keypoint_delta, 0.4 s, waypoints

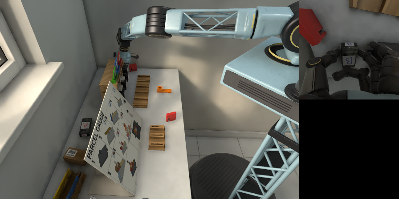R -196 810 1177, -16 98 -10, 3 -9 -100, 49, tips 0 -37 176, 30 67 179, 0 35 181, -30 -25 119. Base. Camera 840, 0 67 74, 100 0 0

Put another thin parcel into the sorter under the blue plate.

R502481502500498486499501515t500512497i500500500m500485497r500500500 B500500500
